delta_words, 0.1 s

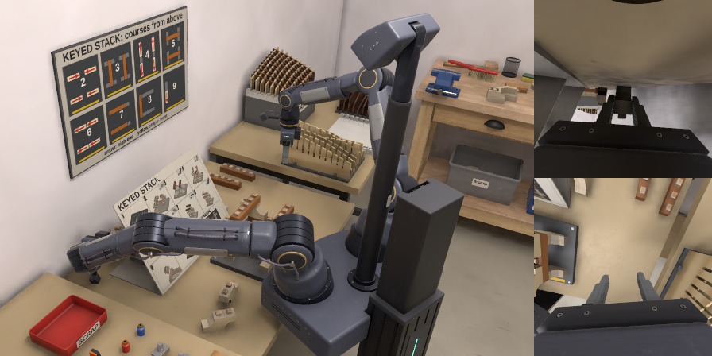R 122 906 1662, 0 100 0, 9 0 100, 50. L -424 1074 1353, 14 40 91, -99 0 15, 29. Base. Camera 1105, 3 52 86, 100 -6 0

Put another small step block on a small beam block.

R right 0 L left 1 up 9 near 3 close 28 B500500500
